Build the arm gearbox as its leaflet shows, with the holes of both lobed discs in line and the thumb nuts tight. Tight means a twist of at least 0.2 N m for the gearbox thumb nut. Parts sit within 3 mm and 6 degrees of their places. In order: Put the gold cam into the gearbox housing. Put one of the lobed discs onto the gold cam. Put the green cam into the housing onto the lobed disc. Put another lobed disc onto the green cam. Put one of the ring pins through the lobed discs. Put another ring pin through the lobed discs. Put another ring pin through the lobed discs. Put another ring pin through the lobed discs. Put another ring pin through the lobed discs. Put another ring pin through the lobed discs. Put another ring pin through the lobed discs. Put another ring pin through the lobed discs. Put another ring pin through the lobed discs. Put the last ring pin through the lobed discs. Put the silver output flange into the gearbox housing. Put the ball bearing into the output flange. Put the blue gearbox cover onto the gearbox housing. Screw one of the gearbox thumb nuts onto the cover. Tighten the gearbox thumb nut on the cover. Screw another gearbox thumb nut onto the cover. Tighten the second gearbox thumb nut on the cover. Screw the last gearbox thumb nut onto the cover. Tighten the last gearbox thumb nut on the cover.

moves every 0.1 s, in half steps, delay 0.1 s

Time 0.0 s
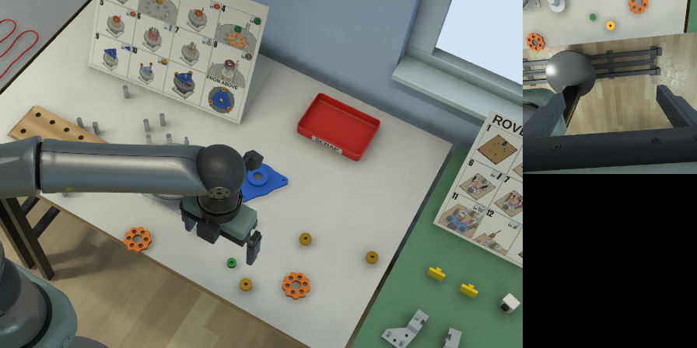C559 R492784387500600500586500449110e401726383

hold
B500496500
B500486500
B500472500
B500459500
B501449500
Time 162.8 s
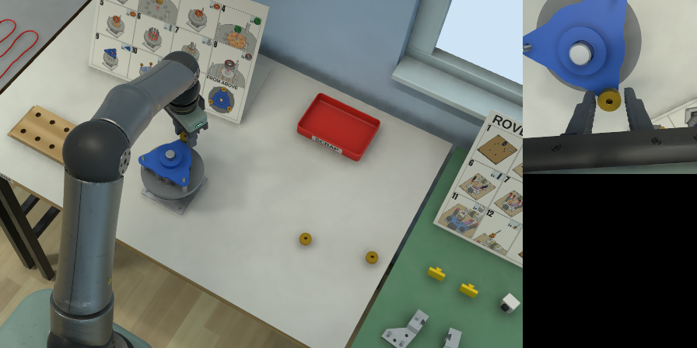C559 R470840477500600500430500571034e445738402

hold
hold
hold
R500500500500500500466
hold
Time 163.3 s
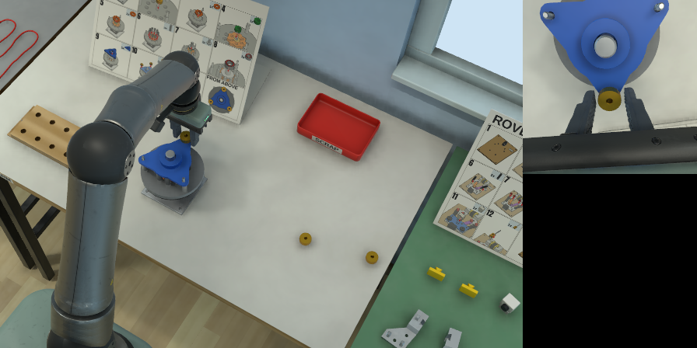C559 R470840477500600500412500548034e447738401

hold
hold
R499500502500508500500
R499500502500548500500
R499500502500592500500
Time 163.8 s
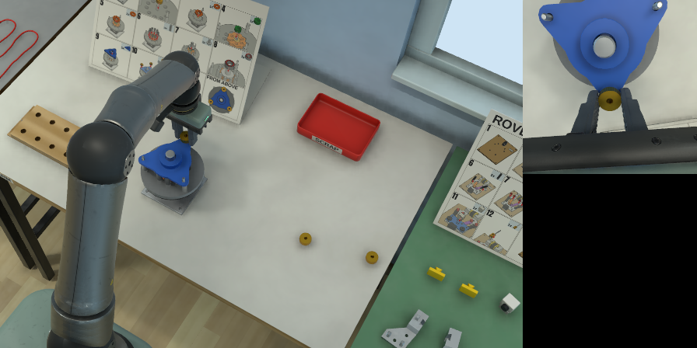C559 R470840477500600500416500555025e447738401

R500500500500612500500
R499500502500616500500e473500508
R499500502500616500500
R499500502500614500500
R499500502500614500500
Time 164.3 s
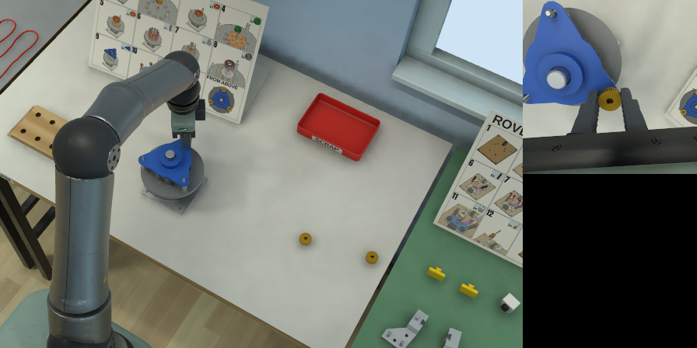C559 R470840477500600500506500600025e441738403

R499500502500614500500
R499500502500614500500e470504509
R499500502500614500500
R499500502500614500500
R499500502500614500500
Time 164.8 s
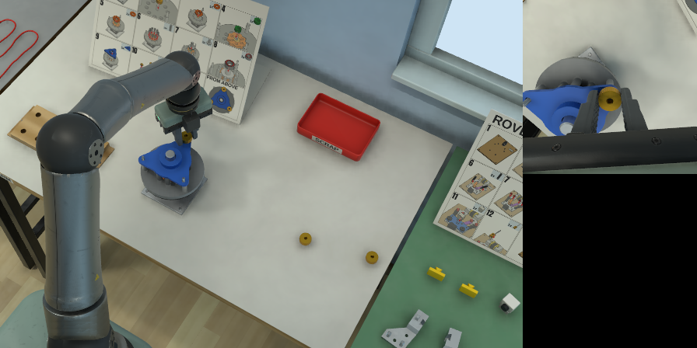C559 R470840477500600500591500541025e435739405

R499500502500614500500
R499500502500614500500e467508512
R499500502500614500500
R499500502500614500500
R499500502500614500500
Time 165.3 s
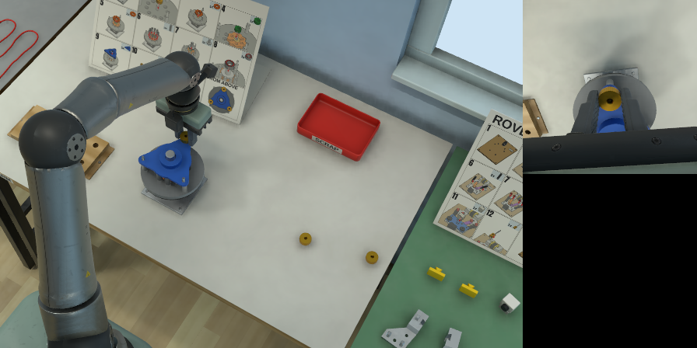C559 R470840477500600500578500437025e427741408

R499500502500614500500e464514517
R499500502500616500500
R499500502500616500500
R500500500500614500500
R500500500500614500500e463524519
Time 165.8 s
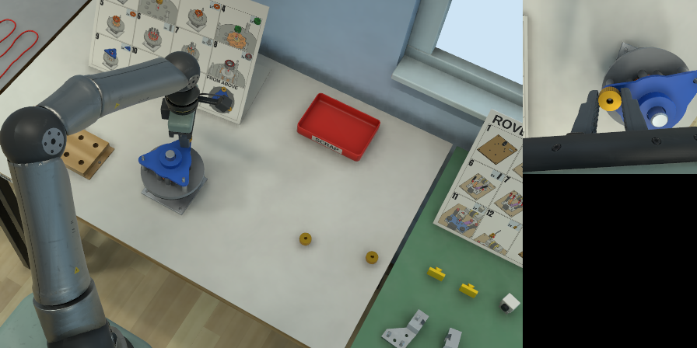C559 R470840477500600500480500402025e418744412

R500500500500614500500
R500500500500614500500
R500502500500614500500
R500502500500614500500e462536525
R500500500500614500500
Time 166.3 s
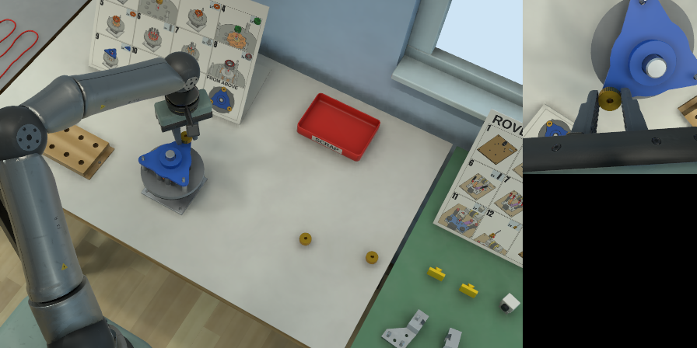C559 R470840477500600501404500473025e409751417

R500500500500614500500
R500500500500614500500
R500500500500606500500
R500500500500566500500
Re493514510
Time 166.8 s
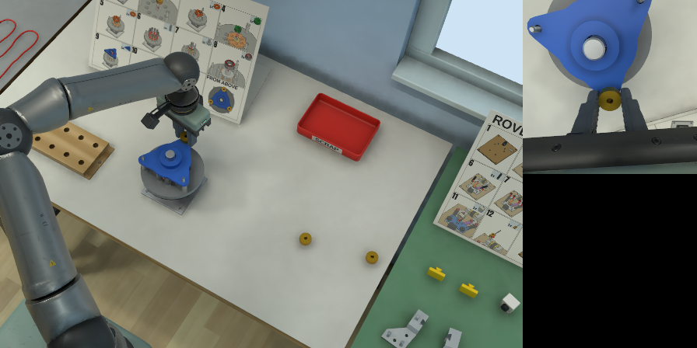C559 R470840477500600501427500568025e400761423

hold
hold
R499500502500500500510
R499500502500500500509
hold
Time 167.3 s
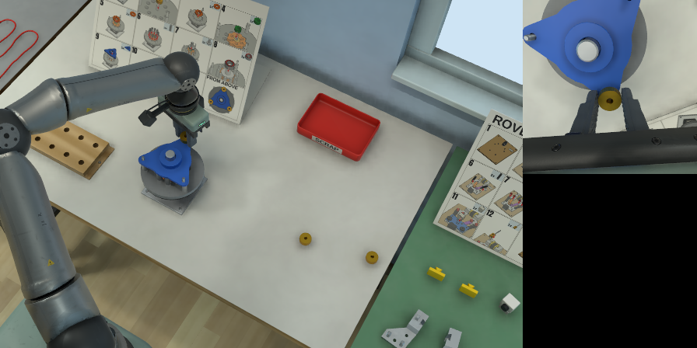C559 R470840477500600501429500571036e399762424

hold
R501500498499492502500
R501500498500452500500
R500500500500408500500
R498500499500390500500
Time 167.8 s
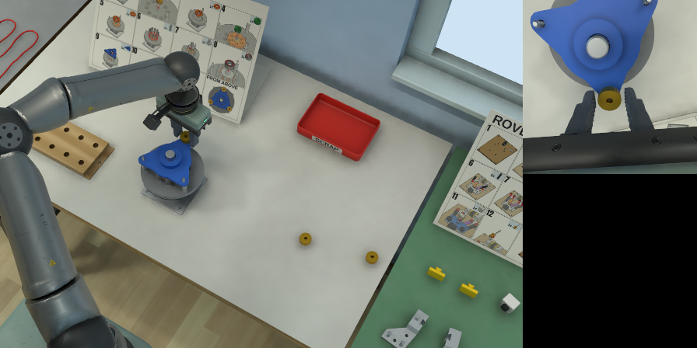C559 R470840477500600500414500550034e400761423

R500500500500386500500
R500500500500386500500e531470480
R502500501500386500500
R500500500500386500500
R500498500500386500500
